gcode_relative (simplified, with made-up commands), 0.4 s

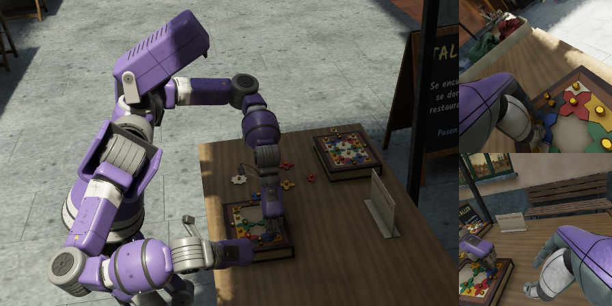R 336 -346 212, -5 71 -70, 100 6 0, 15, tips 15 26 124, 15 68 125, 6 44 74, -10 40 66. L 413 -95 67, 0 0 -100, -12 99 0, 5, tips 15 -32 125, 16 -58 126, 7 -45 63, -10 -43 56. Base. Camera 438 -1413 1135, -8 85 -51, 100 4 -9

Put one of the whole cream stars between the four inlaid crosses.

T1 G91 G1 X0.0 Y0.0 Z0.0 A0.0 B0.0 C0.0 S14.4
T2 G91 G1 X0.0 Y0.0 Z0.0 A0.0 B0.0 C0.0 S9.1
T2 M100 (thumb) -0.2 0.6 0.1
T2 M100 (index) -1.0 -5.3 -1.0
T2 M100 (middle) 0.0 1.2 6.3
T2 M100 (ring) 0.0 2.4 7.1
